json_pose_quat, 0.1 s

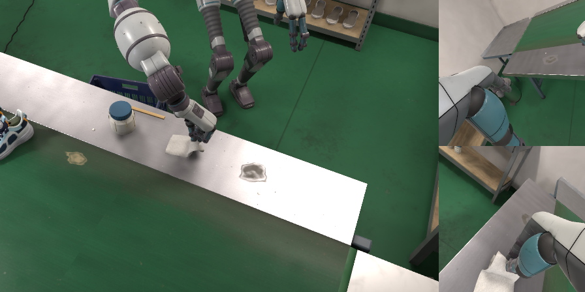R 850 -495 865, -8 -10 -99, 63 76 -13, 0, tips 19 48 154, 26 65 155, 9 56 78. L 674 -118 1052, 0 0 -100, -100 0 0, 119, tips 22 14 152, 30 -130 154, 6 -130 154. Camera 1679 -796 1997, -55 25 -80, 37 93 4
{"right": {"position": [0.850, -0.495, 0.865], "rotation": [0.021, -0.339, -0.939, 0.061], "gripper": 0.000, "thumb": [0.019, 0.048, 0.154], "index": [0.026, 0.065, 0.155], "middle": [0.009, 0.056, 0.078]}, "left": {"position": [0.674, -0.118, 1.052], "rotation": [0.000, 0.707, -0.707, 0.000], "gripper": 0.119, "thumb": [0.022, 0.014, 0.152], "index": [0.030, -0.130, 0.154], "middle": [0.006, -0.130, 0.154]}}

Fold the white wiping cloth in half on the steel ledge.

{"right": {"position": [0.839, -0.512, 0.858], "rotation": [0.019, -0.343, -0.937, 0.057], "gripper": 0.001, "thumb": [0.023, 0.063, 0.149], "index": [0.028, 0.050, 0.150]}, "left": {"position": [0.673, -0.117, 1.053]}}
